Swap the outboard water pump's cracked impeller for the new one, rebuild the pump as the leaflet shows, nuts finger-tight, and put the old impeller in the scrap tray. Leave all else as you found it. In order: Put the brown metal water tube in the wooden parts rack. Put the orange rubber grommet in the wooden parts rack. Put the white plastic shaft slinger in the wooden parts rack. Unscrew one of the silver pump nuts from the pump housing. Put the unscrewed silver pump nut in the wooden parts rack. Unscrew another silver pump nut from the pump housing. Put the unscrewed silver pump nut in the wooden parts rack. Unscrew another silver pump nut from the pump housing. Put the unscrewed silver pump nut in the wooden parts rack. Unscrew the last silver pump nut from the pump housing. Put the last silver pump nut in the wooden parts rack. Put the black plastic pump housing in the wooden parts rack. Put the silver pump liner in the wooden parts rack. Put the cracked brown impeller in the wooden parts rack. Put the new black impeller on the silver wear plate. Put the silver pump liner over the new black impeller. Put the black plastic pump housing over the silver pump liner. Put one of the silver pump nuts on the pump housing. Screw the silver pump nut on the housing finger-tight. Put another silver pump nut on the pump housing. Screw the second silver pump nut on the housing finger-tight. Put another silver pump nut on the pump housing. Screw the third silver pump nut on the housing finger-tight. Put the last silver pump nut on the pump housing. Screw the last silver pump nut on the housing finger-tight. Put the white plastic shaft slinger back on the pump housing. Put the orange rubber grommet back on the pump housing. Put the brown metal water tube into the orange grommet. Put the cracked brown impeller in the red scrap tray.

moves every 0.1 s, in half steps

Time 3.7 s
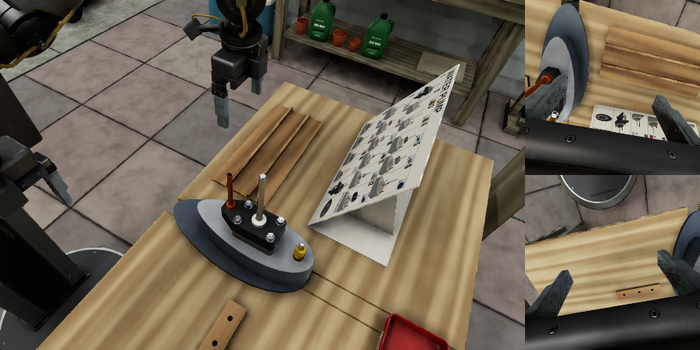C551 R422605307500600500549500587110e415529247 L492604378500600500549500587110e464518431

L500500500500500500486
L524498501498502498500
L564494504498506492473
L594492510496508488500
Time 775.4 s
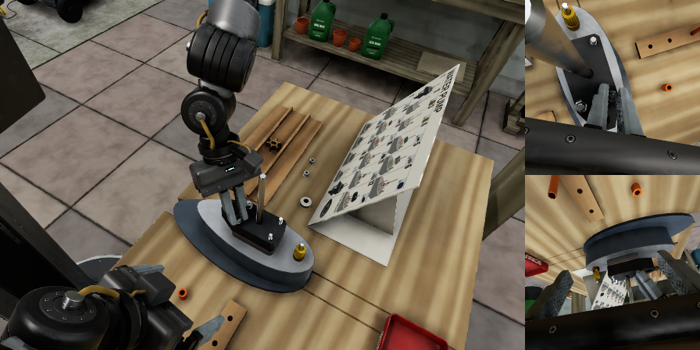C551 R477621292535581547420500559110e428586210 L493633332522590462414500450012e497539410

L502498502500500500510
hold
hold
hold
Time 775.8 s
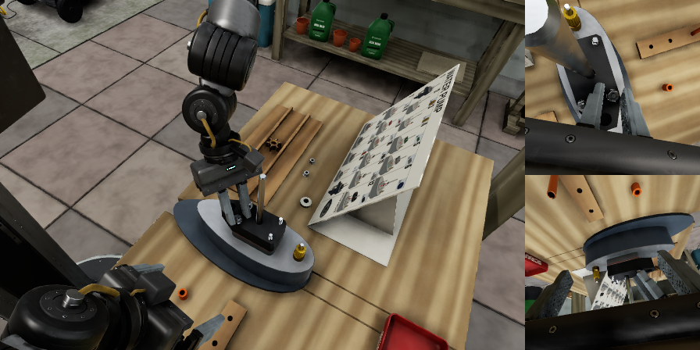C551 R477621292535581547420500559110e428586210 L494632332522590462414500450022e497539410

hold
L498500500500496500500
L498500500500482500500
L500500500500468500500
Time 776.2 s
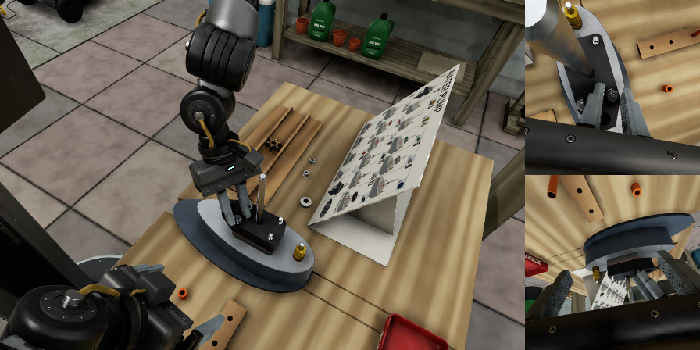C551 R477621292535581547420500559110e428586210 L494632332524590463416500446022e497539409

L500500500500460500500
L500500500500458500500
L500500500500456500500e509478427
L502500500500458500500
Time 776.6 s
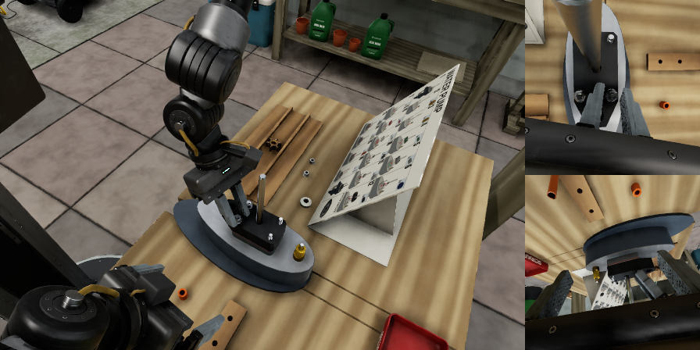C551 R477621292535581547420500559110e428586210 L494633332533590471435499424022e499536397

L502500502500458500500
L500500502502458500500
L500498502502456498500
L502498500502456498500
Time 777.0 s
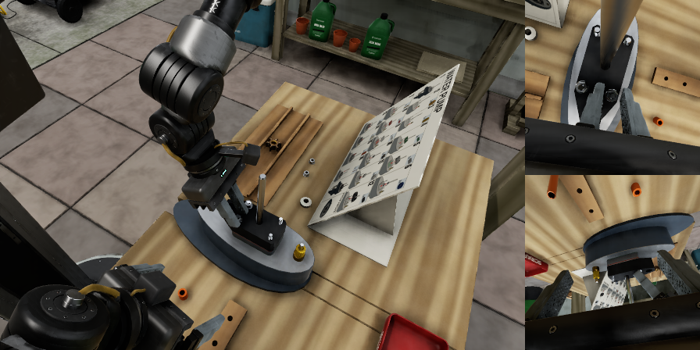C551 R477621292535581547420500559110e427586210 L494632332540590482460500408022e499533381

L502500500500456500500
L502500500500458500500e488484433
L500500502500458500500
L500498502500458500500
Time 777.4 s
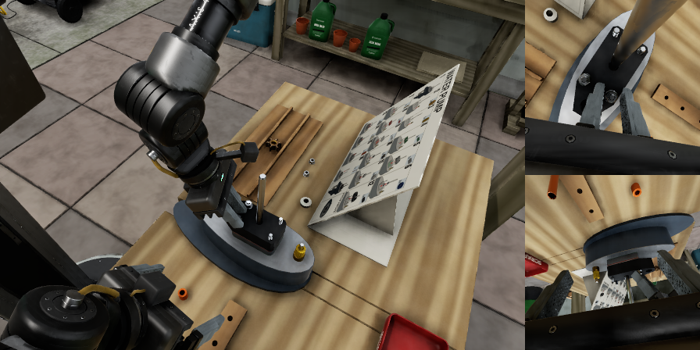C551 R477621292535581547420500559110e428586210 L494633333544590495489500401022e497530368

L498498502500458500500
L500500502502456500500
L498500502502456500500e487492455
L498500502500458500500e481478453
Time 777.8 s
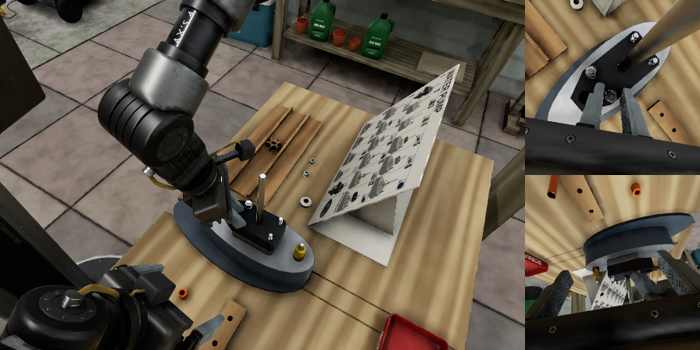C551 R477621292535581547420500559110e428586210 L494632333543590509520500402022e495529359

L498500502500458500500
L498500502500458500500
L500498502500458500500
L500500502500458500500
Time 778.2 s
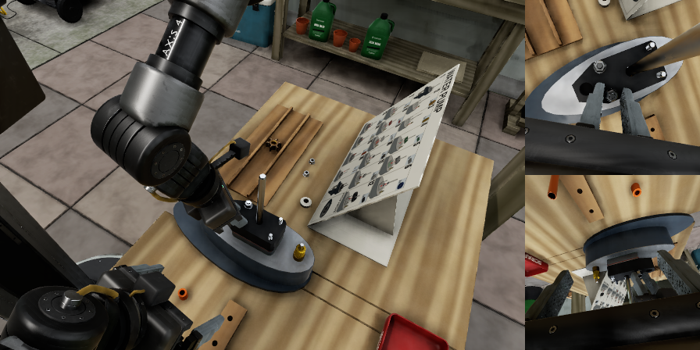C551 R477621292535581547420500559110e428586210 L494632333539590521547500412022e492527353

L500500502500458500500e494500485
L500500502500458500500e491490480
L498498502500458500500e487484478
L498500502500458500500
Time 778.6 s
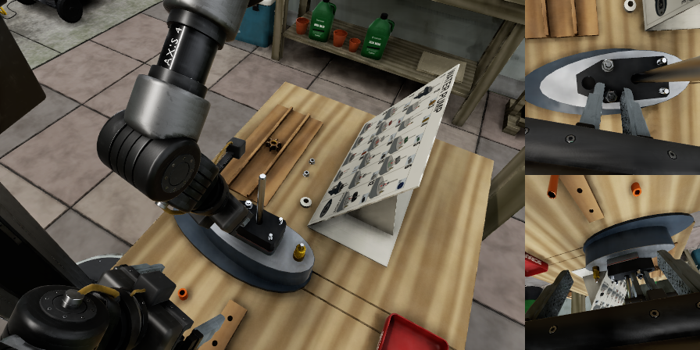C551 R477621292535581547420500559110e428586210 L494632334531590531571500430022e490526349

L498500502500458500500
L498500502500460502500
L500500500500474500500
L500500500
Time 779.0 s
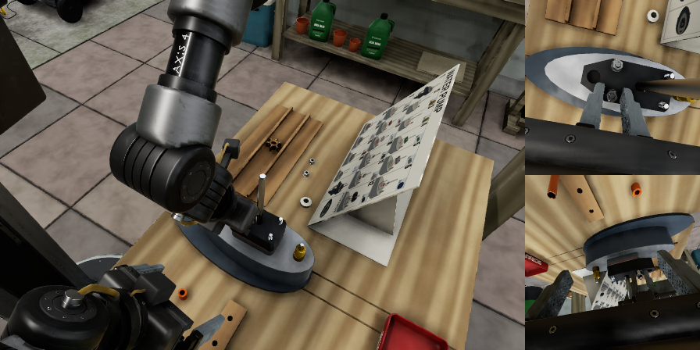C551 R477621292535581547420500559110e428586210 L494632334522590538587500451022e490528349

hold
hold
L500500502500500500478
hold
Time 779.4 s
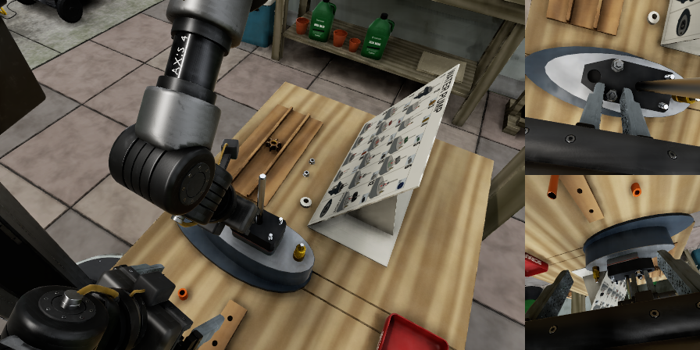C551 R477621292535581547420500559110e428586210 L493632334522590538587500451022e490528348

hold
hold
hold
hold
L500500500500510500500
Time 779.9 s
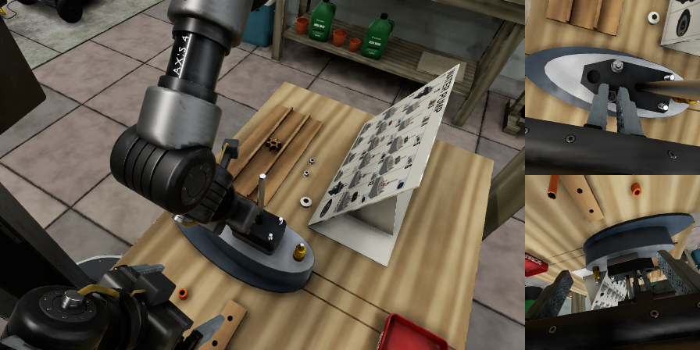C551 R477621292535581547420500559110e428586210 L494632334522590538587500451012e490528349

L500500500500526500500
L500500500500538500500e496486497
L500500500500542502500
L500500500502542502500
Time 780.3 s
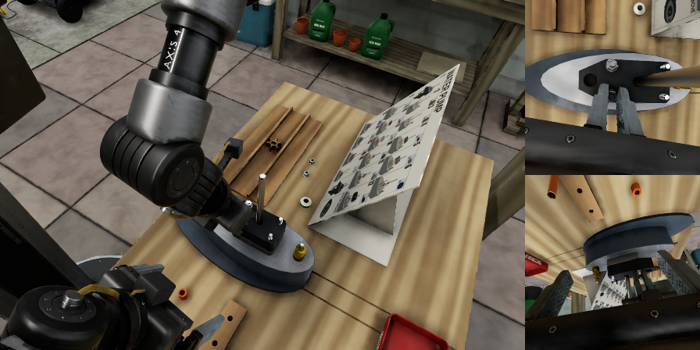C551 R477621292535581547420500559110e428586210 L494632334530590532574499433012e490526349

L500500500502542500500
L500502500500542500500
L500502500500542500500
L500502500500542502500
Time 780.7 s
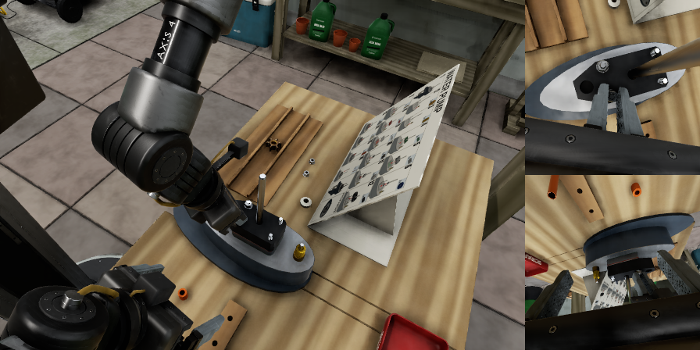C551 R477621292535581547420500559110e428586210 L494632333538590522551499414012e490524350

L500502500500542502500
L500502500502542500500e506494515
L500504500502542500500
L500504502502542500500e518516539
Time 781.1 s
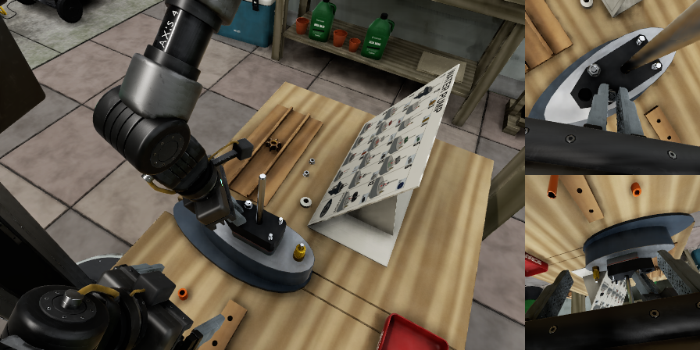C551 R477621292535581547420500559110e428586210 L494632333543590510523500403012e492524354

L500502502500542502500
L500502502500542502500
L500502500500542500500e516514551
L500502500502542500500e520530566
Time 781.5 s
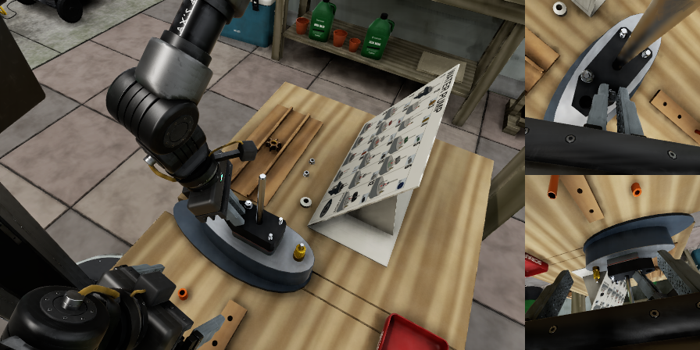C551 R477621292535581547420500559110e428586210 L494632333544590497493499400012e495526364

L500502500502542500500
L500502500500542500500
L498502500500542500500
L498502500500542500500
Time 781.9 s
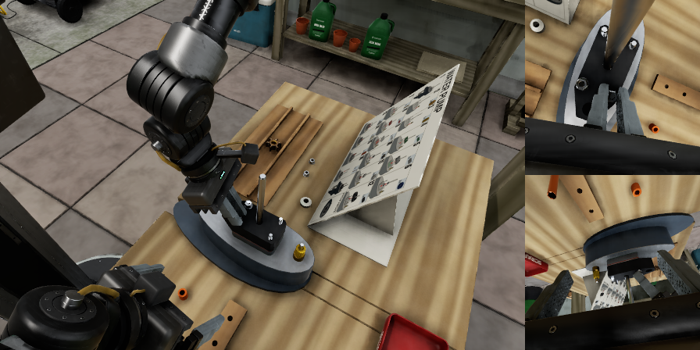C551 R477621292535581547420500559110e428586210 L494632332541590484465500407012e499531378

L498502498500542500500
L500502500500542502500
L500502500500542502500
L500502500500542500500
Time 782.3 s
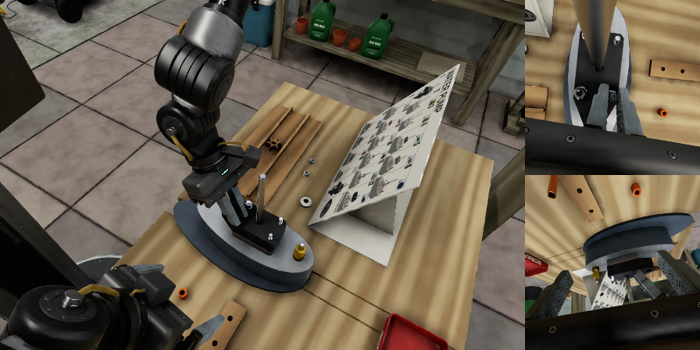C551 R477621292535581547420500559110e428586210 L494632332535590473439500421012e499535394

L500502500502542500500
L500502502502542500500
L500502502500544500500
L500502502500534500500
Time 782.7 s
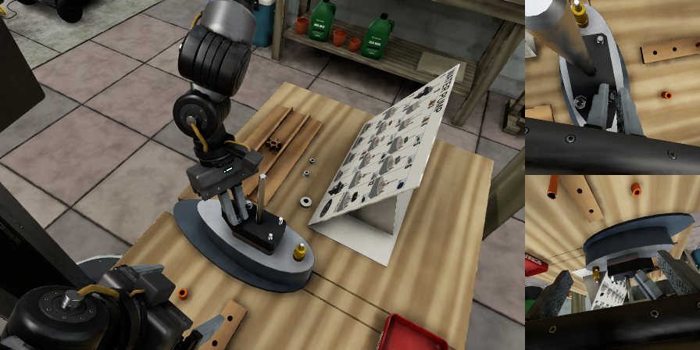C551 R477621292535581547420500559110e428586210 L494632332525590464418500443012e498538407

L500502502500518500500
hold
hold
hold
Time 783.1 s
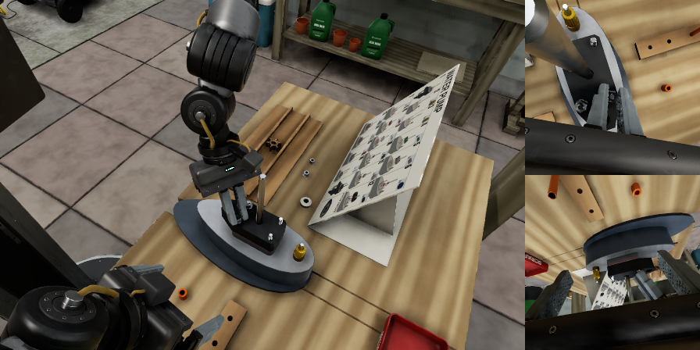C551 R477621292535581547420500559110e428586210 L494632332522590462414500449012e497539410

L500502502500500500514
L500502502500500500510
hold
hold
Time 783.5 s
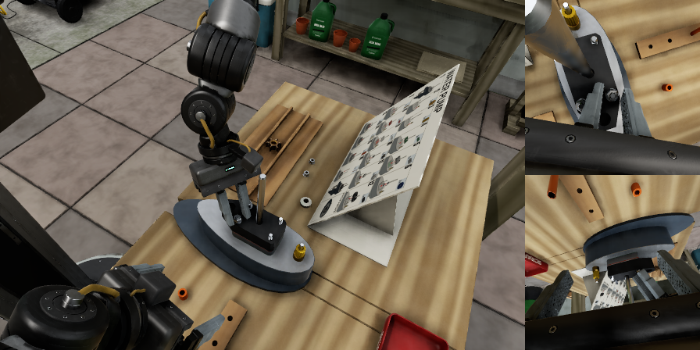C551 R477621292535581547420500559110e428586210 L494633332522590462414500449022e497540410

L500500500502496500500
L502498500502482500500
L502498500500468500500e508484459
L502498500500460500500
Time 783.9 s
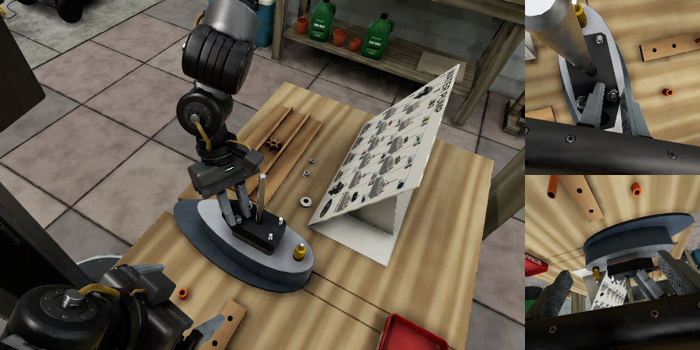C551 R477621292535581547420500559110e428586210 L494633332526590465420500440022e498538406

L502500500500458500500
L500498500500458500500
L500500500500458500500
L500500500500458500500
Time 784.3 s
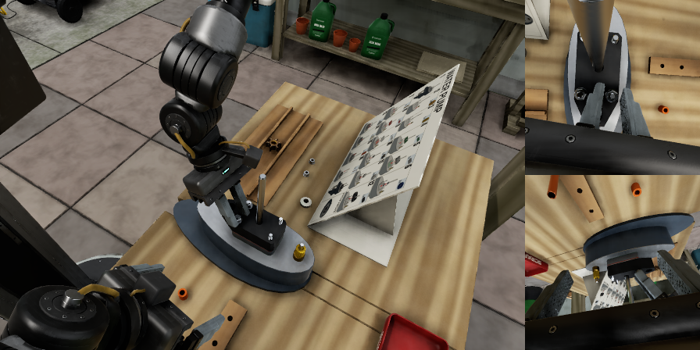C551 R477621292535581547420500559110e428586210 L494632332535590474441499419022e499535393

L502500500502456500500
L502500500502456500500
L500500500500456498500e493480414
L500500502500458498500
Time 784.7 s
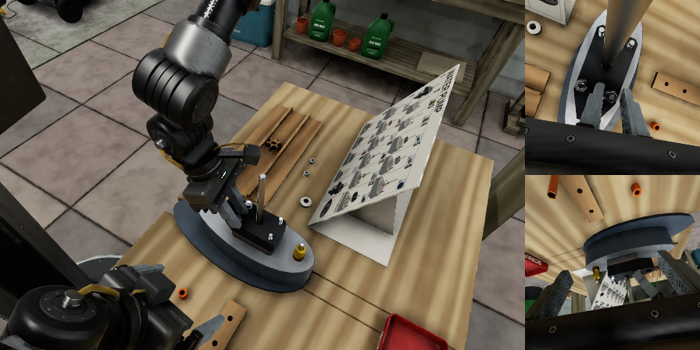C551 R477621292535581547420500559110e428586210 L494633332541590486468500405022e499531377

L500498502500458500500
L499500504502458500500
L499500504502456500500
L497500504500458500500
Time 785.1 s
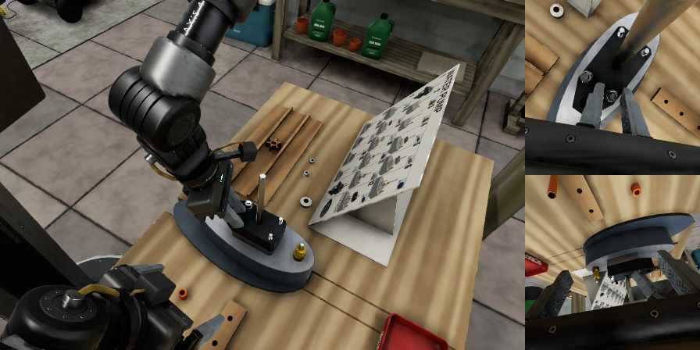C551 R477621292535581547420500559110e428586210 L494633333544590499497500400022e496530365

L498498502500458500500
L500500502500458500500
L500500500500458500500e483484455
L500502500500458500500e479476452
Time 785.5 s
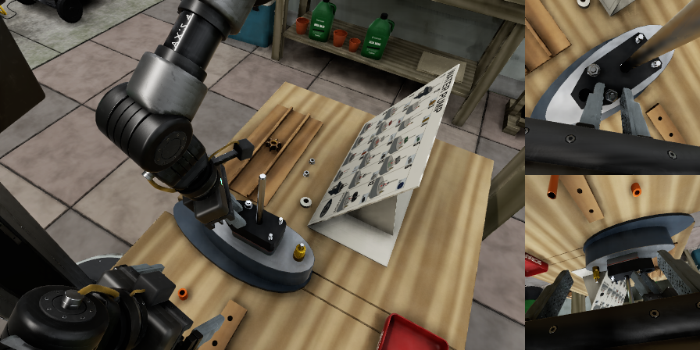C551 R477621292535581547420500559110e428586210 L494633333542590511527500404022e494529357

L500500500502458500500
L498500502502458500500
L498498502500458500500
L499500504500458500500
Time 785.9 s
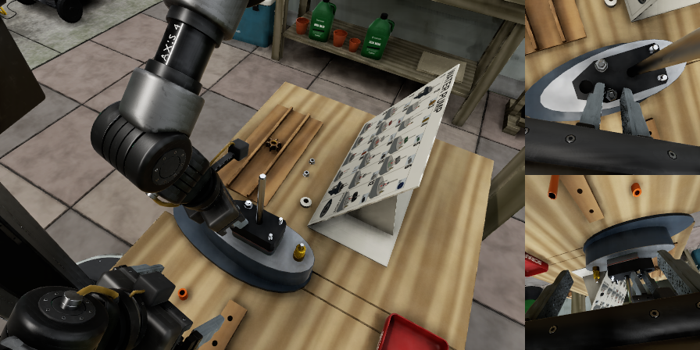C551 R477621292535581547420500559110e428586210 L494633333537590524554500416022e491527351

L498500502500458500500e496502487
L498500502500458500500e489490480
L498500502500458500500e489486482
L498500502500458500500
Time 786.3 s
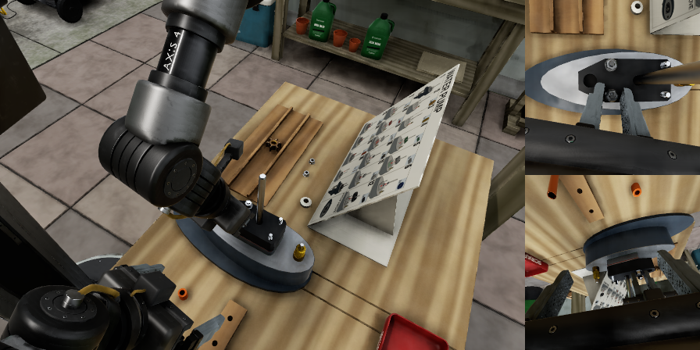C551 R477621292535581547420500559110e428587210 L493633334528590534577500436022e490526348

L498498502500462500500
L500500502500476500500
L500500500500490500500
hold
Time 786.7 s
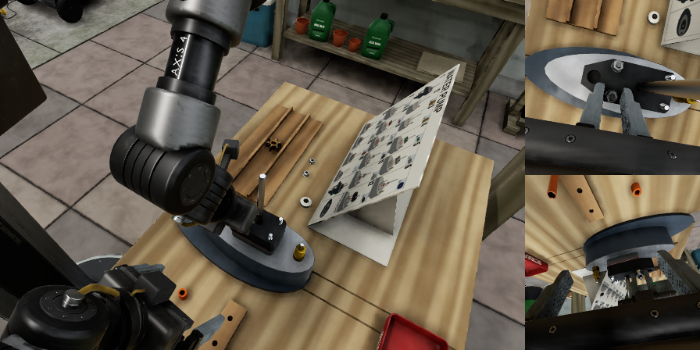C551 R477621292535581547420500559110e428587210 L493633334522590538587500451022e490527348

hold
hold
L500500502500500500478
hold
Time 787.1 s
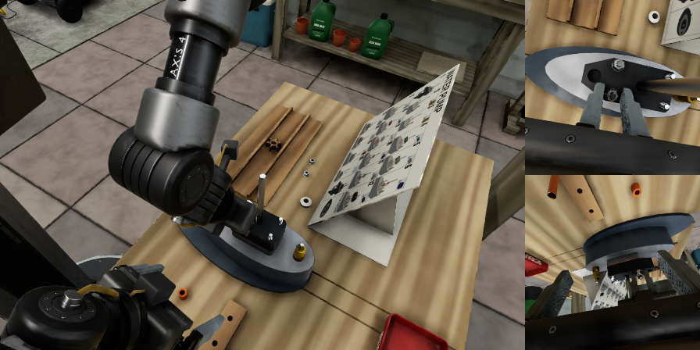C551 R477621292535581547420500559110e428587210 L493633334522590538587500451022e490527348

hold
L500498500
L498498500500504500500
L500498500500516500500
